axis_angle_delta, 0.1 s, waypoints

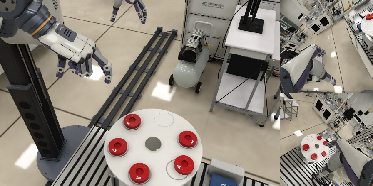R 400 -479 1363, 0 0 -100, 100 0 0, 96, tips 15 -12 123, 24 105 124, 6 106 125, -10 40 66, -21 39 60. L 448 -51 1289, 0 0 -100, -100 0 0, 96, tips 15 12 123, 21 -106 124, 4 -106 125, -13 -107 122, -28 -104 102. Base. Camera 581 -929 1746, -7 72 -69, 100 10 0

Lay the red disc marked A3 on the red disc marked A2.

right position: 0.1 0.0 0.0; rotation: 0.27 -0.95 -0.14 0.1; thumb: 0.0 0.0 0.0; index: 0.0 0.0 0.0; middle: -0.1 0.0 0.0; ring: 0.0 0.0 0.1; little: 0.0 0.0 0.1
left position: 0.1 0.0 0.0; rotation: 0.89 0.39 0.22 0.1
base: -2.8 -8.9 8.3
